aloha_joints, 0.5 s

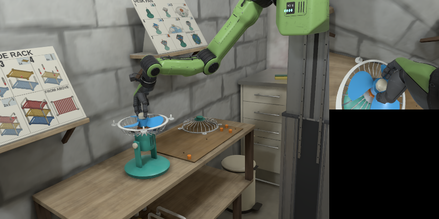R joints 19 32 78 -100 95, 475 -477 256, 8 11 -99, -26 -96 -13, 48, tips 15 15 124, 24 78 125, 7 78 125, -10 41 64. Torso joints 942. Base. Camera 1194 503 613, -63 -73 -27, -74 67 -7
[0.332, 0.555, 1.369, -1.749, 1.653, 0.50, 0.015, 0.015, 0.124, 0.024, 0.078, 0.125, 0.007, 0.078, 0.125, -0.010, 0.041, 0.064, 0.942, 0.000, 0.000, 0.000]

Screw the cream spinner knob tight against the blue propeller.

[0.221, 0.579, 1.500, -1.484, 0.735, 0.50, 0.015, 0.015, 0.124, 0.024, 0.078, 0.125, 0.007, 0.078, 0.125, -0.010, 0.040, 0.066, 0.942, 0.000, 0.000, 0.000]
